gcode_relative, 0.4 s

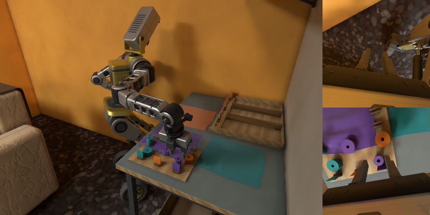R 28 -688 815, 20 17 -97, 64 -77 0, 43. L 30 288 510, -8 14 -99, 11 -98 -15, 30. Base. Camera -246 -1251 1321, 31 84 -44, 94 -35 -1

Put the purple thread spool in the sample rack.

T1 G91 G1 X-0.3 Y-1.5 Z-1.8
